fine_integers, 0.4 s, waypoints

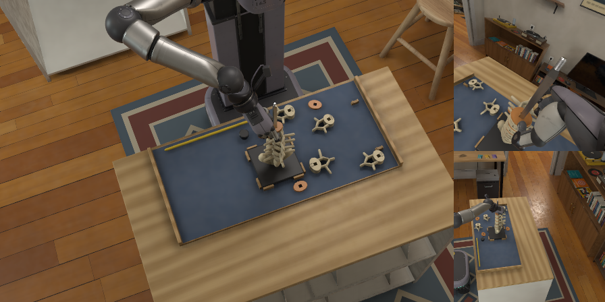R 478 -119 1037, -10 41 -90, 99 1 -11, 24, tips 14 14 90, 13 65 92, 5 37 62, -8 34 55. Base. Camera 1181 -386 2475, -43 8 -90, 33 94 -7
47831,-11872,103712,-19528,-19295,-3153,2416,1378,1405,9008,1350,6485,9200,490,3677,6162,-834,3400,5502,0,0,0

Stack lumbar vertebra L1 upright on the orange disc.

57093,-13550,107808,-20163,-20144,-2421,2447,1376,1404,9005,1402,6506,9202,491,3682,6168,-832,3401,5514,-2,9,2
